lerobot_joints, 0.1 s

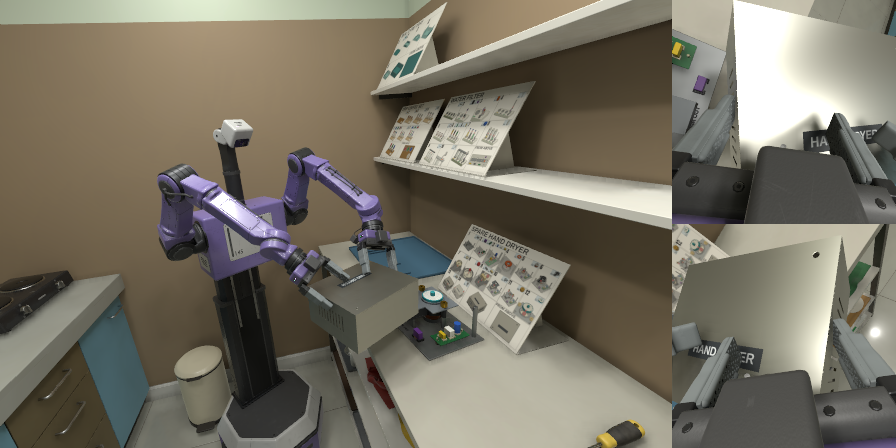R joints 146 1 25 98 11 -2 -5, 630 -4 260, 66 42 -62, 29 -90 -31, 94. L joints 149 -10 -7 93 74 -44 -39, 641 165 260, 52 -38 -77, -24 -92 31, 94. Torso joints 786. Base. Camera 1204 -467 682, -73 61 -30, 66 75 -8
{"right_j1.pos": 146.4, "right_j2.pos": 1.1, "right_j3.pos": 25.2, "right_j4.pos": 98.0, "right_j5.pos": 11.2, "right_j6.pos": -1.9, "right_j7.pos": -5.4, "right_grip.pos": 100, "left_j1.pos": 149.0, "left_j2.pos": -9.8, "left_j3.pos": -7.4, "left_j4.pos": 92.6, "left_j5.pos": 73.8, "left_j6.pos": -44.5, "left_j7.pos": -39.4, "left_grip.pos": 100, "t1.pos": 786.4, "forward.pos": 0.0, "left.pos": 0.0, "turn_left.pos": 0.0}

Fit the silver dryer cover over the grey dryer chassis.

{"right_j1.pos": 145.4, "right_j2.pos": 3.2, "right_j3.pos": 26.7, "right_j4.pos": 98.0, "right_j5.pos": 10.1, "right_j6.pos": -1.4, "right_j7.pos": -6.6, "right_grip.pos": 100, "left_j1.pos": 148.9, "left_j2.pos": -9.5, "left_j3.pos": -6.2, "left_j4.pos": 92.3, "left_j5.pos": 74.4, "left_j6.pos": -44.8, "left_j7.pos": -39.7, "left_grip.pos": 100, "t1.pos": 786.5, "forward.pos": 30.5, "left.pos": -1.3, "turn_left.pos": -5.2}
